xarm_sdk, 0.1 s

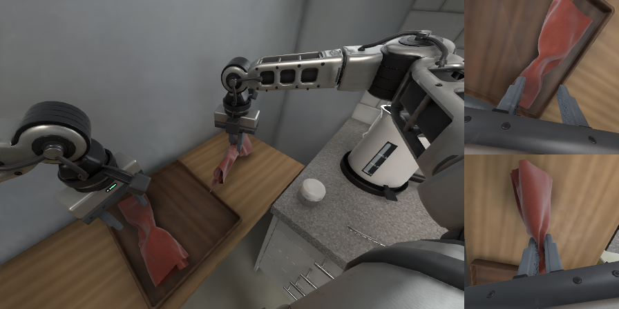R 472 -189 91, 0 0 -100, -65 -76 0, 10. L 354 105 103, 0 0 -100, -62 78 0, 50. Base. Head -22 45. Camera 115 -31 443, 66 -27 -71, -38 -93 0
right.set_servo_cartesian([472.3, -188.6, 90.6, 179.8, -0.1, -40.7])
right.set_gripper_position(79)
left.set_servo_cartesian([354.3, 105.2, 102.9, -179.9, 0.1, -141.6])
left.set_gripper_position(388)
base.move(0.0, 0.0, 0.0)
head.move(-22.0, 45.0)

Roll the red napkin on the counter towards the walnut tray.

right.set_servo_cartesian([469.4, -179.9, 91.6, 179.8, -0.1, -33.7])
right.set_gripper_position(75)
left.set_servo_cartesian([354.3, 105.0, 102.5, -179.9, 0.1, -141.6])
base.move(0.1, 0.0, 0.0)
